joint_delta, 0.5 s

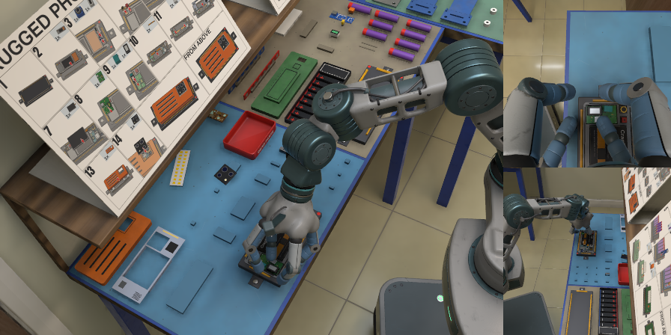R joints 96 -104 30 85 -34 42 106, 512 59 53, 21 45 -87, 39 -85 -35, 47, tips 0 -34 158, 34 0 158, 0 32 157, -34 0 157. Torso joints 464. Base. Camera 434 551 1061, 12 -58 -81, -99 -10 -8

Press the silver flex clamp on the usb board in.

R493510504495494502501506t500499500i500500500m500506502r500500500 B500500500
